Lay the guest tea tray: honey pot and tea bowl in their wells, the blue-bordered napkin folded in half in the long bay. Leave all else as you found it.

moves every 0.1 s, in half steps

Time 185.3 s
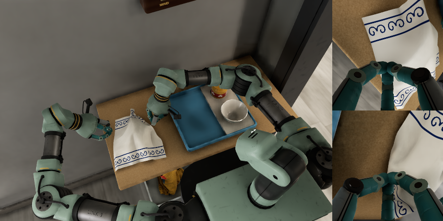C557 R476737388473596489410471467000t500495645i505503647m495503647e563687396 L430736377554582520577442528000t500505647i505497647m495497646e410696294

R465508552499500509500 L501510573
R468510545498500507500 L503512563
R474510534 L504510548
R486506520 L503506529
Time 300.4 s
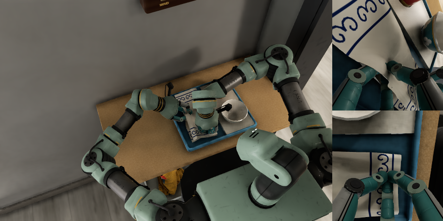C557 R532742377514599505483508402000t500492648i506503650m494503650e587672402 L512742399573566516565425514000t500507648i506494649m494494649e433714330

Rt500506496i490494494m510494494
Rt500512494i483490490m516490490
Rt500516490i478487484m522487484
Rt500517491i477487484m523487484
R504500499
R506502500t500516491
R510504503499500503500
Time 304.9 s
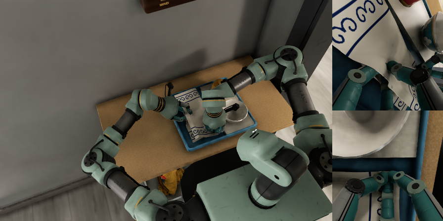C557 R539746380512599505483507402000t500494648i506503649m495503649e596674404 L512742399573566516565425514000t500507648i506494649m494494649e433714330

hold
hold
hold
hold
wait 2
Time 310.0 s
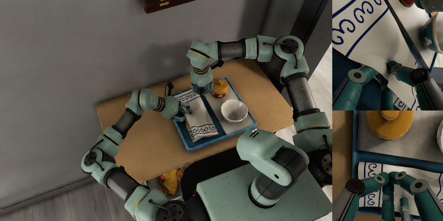C557 R528728418510599507499507400000t500495647i506505648m494504648e589661401 L512742399573566516565425514000t500507648i506494649m494494649e433714330

R458528529505496492500
R471536518
R482546509
R488554503
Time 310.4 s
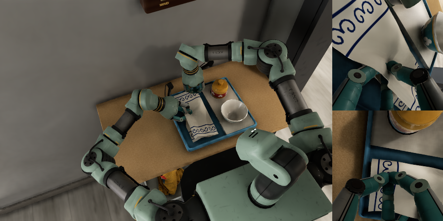C557 R521734423515598510502509400000t500495647i506505648m494504648e580665400 L512742399573566516565425514000t500507648i506494649m494494649e433714330

R493552498
R496546495
R498528494t500515492i477486486m523486486
hold
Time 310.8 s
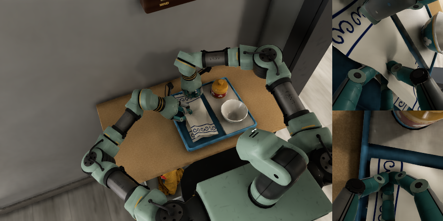C557 R519743423515598510502510400000t500495647i506504648m494504648e578670401 L512742399573566516565425514000t500507648i506494649m494494649e433714330

hold
hold
Rt500516491i477487484
R502498499
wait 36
R504498499502500499500
R506500500
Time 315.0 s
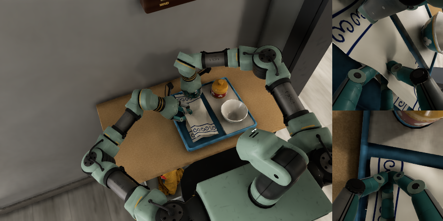C557 R519743423515598510502510401000t500494648i505503649m495503649e578670401 L512742399573566516565425514000t500507648i506494649m494494649e433714330

R510502503
R512504504
R513506506
R515506505503500501500
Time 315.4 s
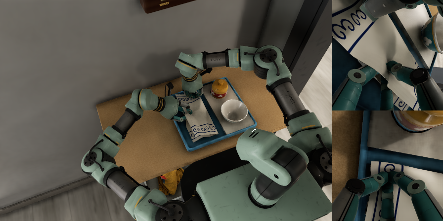C557 R521744424515598511502511401000t500494648i505503649m495503649e579671401 L512742399573566516565425514000t500507648i506494649m494494649e433714330

R515504505
R515504505
R515504505500500500500
R515504505
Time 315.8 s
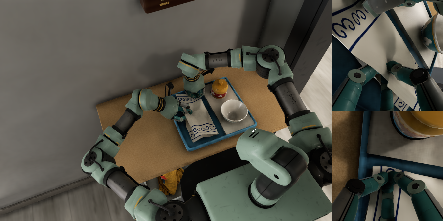C557 R522745425514598512502512401000t500494648i505503649m495503649e581671401 L512742399573566516565425514000t500507648i506494649m494494649e433714330

R514502503
R514500503
R511500502
hold
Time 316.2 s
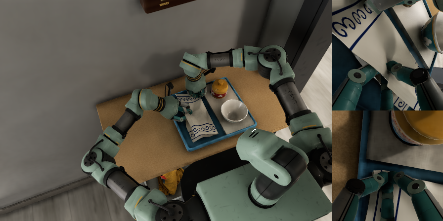C557 R524746426515598512502511401000t500494648i505503649m495503649e583672402 L512742399573566516565425514000t500507648i506494649m494494649e433714330

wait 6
R502500499
R502504499
R502508499
R504510499m522487484
hold
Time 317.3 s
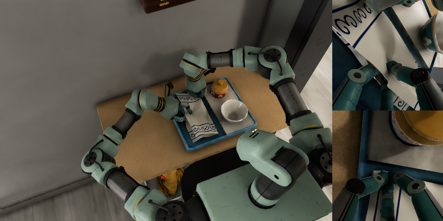C557 R524746426514598512502511401000t500494648i505503649m495503649e583672402 L512742399573566516565425514000t500507648i506494649m494494649e433714330

hold
Ri477487484
hold
hold
hold
hold
hold
hold
R504510500
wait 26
L501494497i479514485
L499492496t500485492i483512488m516511489
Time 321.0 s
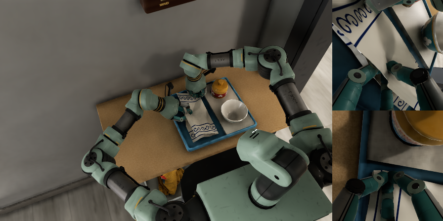C557 R524746426514598512502512401000t500494648i506503649m496503649e583672402 L512742399573566516565425514000t500507648i506494649m494494649e433714330

L496488495t500499496i497504494m503504495
L489486494t500499498i499503497m501503498
L481484490t500509498i507498497m492498498
L472484488t500503499i504500499m495499500
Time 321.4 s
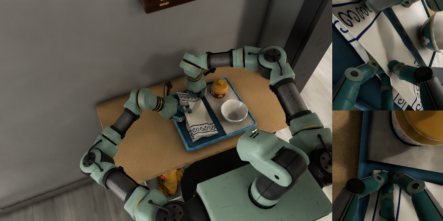C557 R524746426514598512502512401000t500494648i506503649m496503649e583672402 L510740398573566516565425514002t500510647i507495647m494495647e432713329

L464486484t500511498i511495499m487494499
L460488486t500511500i511494500m489494500
L459488484t500509500i509495500m492495500
L461486483i505497501
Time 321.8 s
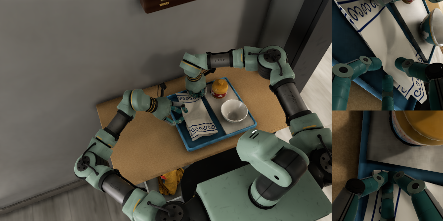C557 R524746426514598512502512401000t500494648i506503649m496502649e583672402 L504738396573566516565425514027t500522646i518490646m482490646e428712326

L464484484499500503500
L468480485499498503500
L469478486498498505500
L471476486497496508500
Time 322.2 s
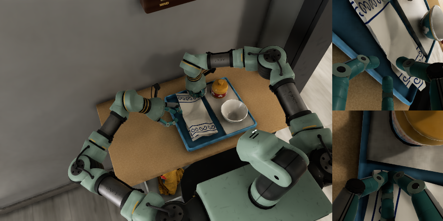C557 R524746426514598512502512401000t500494648i506503649m496502649e583672402 L498736393572567516566426515030t500523646i520489647m481489646e425709322

L471476486497496510500
L473474487498494511500
L471474486496494512500
L473474485495494510500
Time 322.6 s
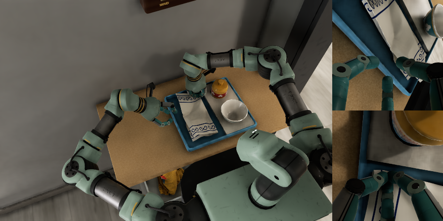C557 R524746426514598512502512401000t500494648i506503649m496502649e583672402 L493732391568572517569430518030t500523646i520489647m481489646e422705320

L475474484495494510500
L476476483495494510500
L478474483496494512500
L478474481496492512500
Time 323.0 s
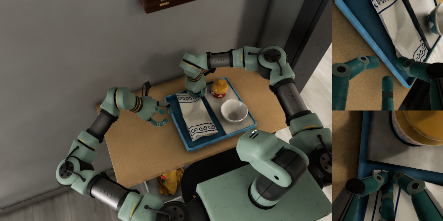C557 R524746426514598512502512401000t500494648i506503649m496502648e583672402 L489729389563575518572434521030t500523646i520489647m481489646e420700318

L476474482496490512500
L476474482496490512500
L481478484496492512500
L486482486497494510500
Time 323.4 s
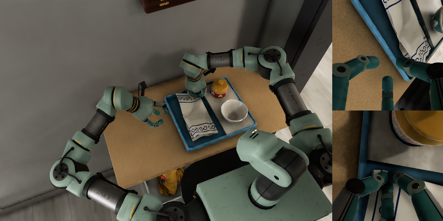C557 R524746426514598512502512401000t500494648i506503649m496502648e583672402 L484725386556580519576440527030t500523646i520489647m481489646e417695315

hold
L497494497499498503500
hold
hold
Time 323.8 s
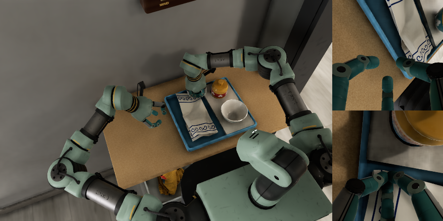C557 R524746426514598512502512401000t500494648i506503649m496502648e583672402 L482724385554582520577442528030t500523646i520489647m481489646e417694314

hold
hold
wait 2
L504498500
hold
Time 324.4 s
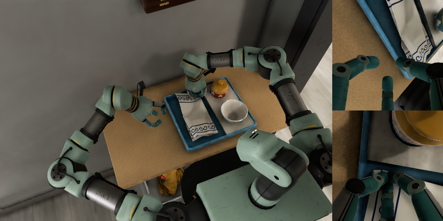C557 R524746426514598512502512401000t500494648i506503649m496502648e583672402 L482724385554582520577442529030t500523646i520489647m481489646e417694315

hold
hold
hold
hold
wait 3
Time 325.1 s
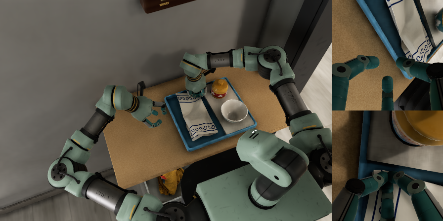C557 R524746426514598512502512401000t500494648i506503649m496502648e583672402 L483724385554582520577442529030t500523646i520489647m481489646e417694315

hold
hold
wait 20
R506502498
R506494498
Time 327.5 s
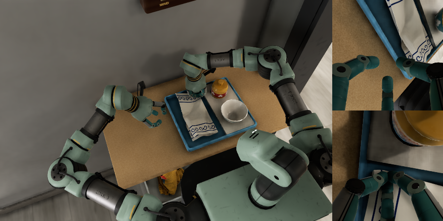C557 R524746426514598512502512401000t500493648i506503649m495502648e583672402 L483724385554582520577442529030t500523646i520489647m481489646e417694315

R506482498
R505470496
R503460492500502500500
R504460488498504501500
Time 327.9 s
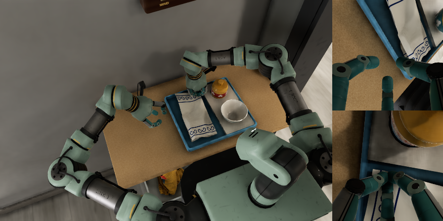C557 R525744426515598512502511401000t500494648i505503649m495503649e583670402 L482724385554582519577443529030t500523646i520489647m481489646e417694315

R503464480496508501500
R504468473496510501500
R503472464496512501500
R504476460496512501500
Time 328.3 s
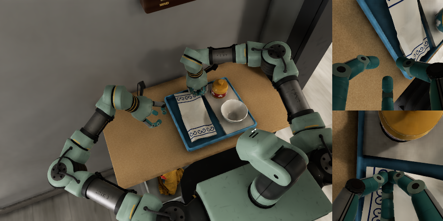C557 R525738423515598509498510401000t500494648i505503649m495503649e584666401 L482724385554582519577442529030t500523646i520489647m481489646e417694315

R505484457
R506494459496506501500t500502499i498499498m501499498
R506504459498502501500
R506512459
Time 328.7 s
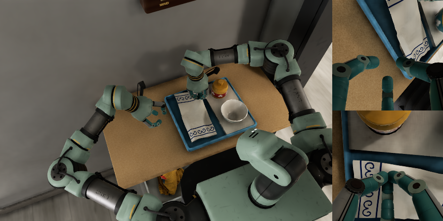C557 R525736416514599507493508401000t500493648i506504649m494503649e586665401 L482724385554582519577442529030t500523646i520489647m481489646e417694315

R504518460t500503498i497498497m503498497
R505522464t500506497i493496495m507496496
R505526474t500508496i490494494m510494494
R509530484t500513494i484490490m516491490
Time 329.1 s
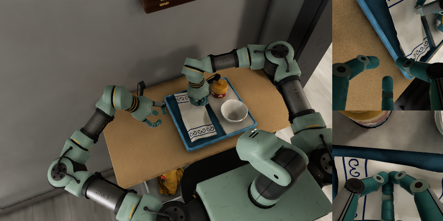C557 R526739410514599507493508401000t500494648i506504648m493504648e586668402 L482724385554582519577442529030t500523646i520489647m481489646e417694315

R513532495t500516491i477486485m523486485
R520532501
R521524505
R522516506
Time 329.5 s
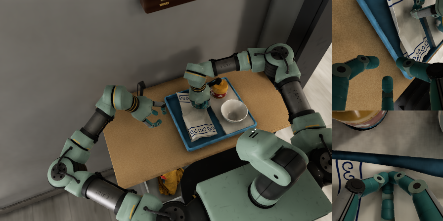C557 R528745410515599507493508401000t500494647i505504649m495503649e588671403 L482724385554582519577442529030t500523646i520489647m481489646e417694315

R515508505
hold
hold
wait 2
Rm522487485
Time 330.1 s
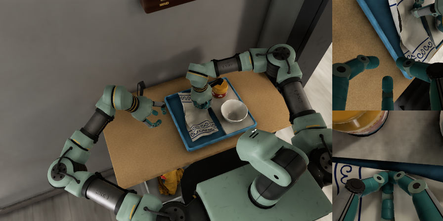C557 R529746410514599507493508401000t500494648i505503649m495503649e590672403 L482724385554582519577442529030t500523646i520489647m481489646e417694315

hold
R504502499
R504506499
hold
R504508499
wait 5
R504510499
hold
R504508499
hold
R504508500
hold
hold
R504502499
R504494499
R504482499
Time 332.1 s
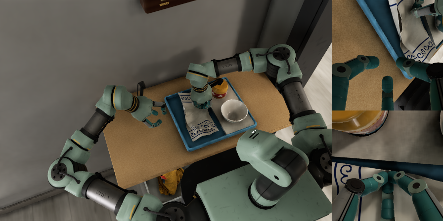C557 R529746410514599507493508401000t500494648i505503649m495503649e590672403 L483724385554582519577442529030t500523646i520489647m481489646e417694315

R503470497
R502462495500502500500
R502462489501504502500
R503464480499508503500
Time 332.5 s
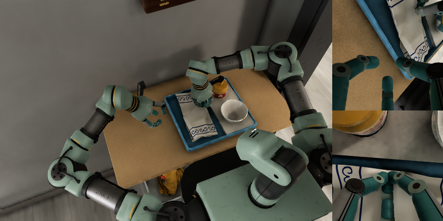C557 R529741410514599507492508401000t500494648i505503649m495503649e590668402 L483724385554582519577442529030t500523646i520489647m481489646e417694315

R506468472499510503500
R508472465499512503500
R507478463499512503500
R506486461t500502499i498499498m502499498
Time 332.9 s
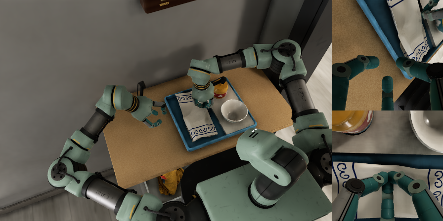C557 R530737405513599505486507401000t500494648i505503649m495503649e592666402 L483724385554582519577442529030t500523646i520489647m481489646e417694315

R506494461
R506504459
R506512459t500507497i492495495m508495495
R504520462t500509495i489493493m511493493
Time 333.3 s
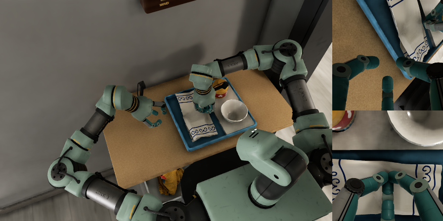C557 R531737399513599505484507402000t500493648i507504649m493504649e592667402 L483724385554582519577442529030t500523646i520489647m481489646e417694315

R504524466i489493493
R506526476i489493493m511493493
R510528487t500511494i486491491m514492491
R516528498t500516491i477486485m523486485
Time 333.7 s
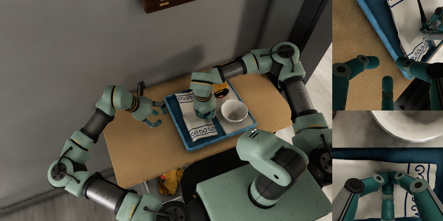C557 R531741394513599505484507402000t500494647i506504648m494504648e592670403 L482724385554582519577442529030t500523646i520489647m481489646e417694315

R520528503
R521524505
R519516505
R514508503
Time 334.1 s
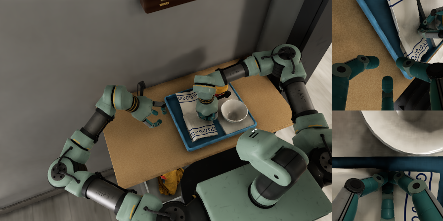C557 R534746395513599505484507402000t500494647i505503649m495503649e594673403 L483724385554582519577443529030t500523646i520489647m481489646e417694315

hold
hold
R504502500t500516491
hold
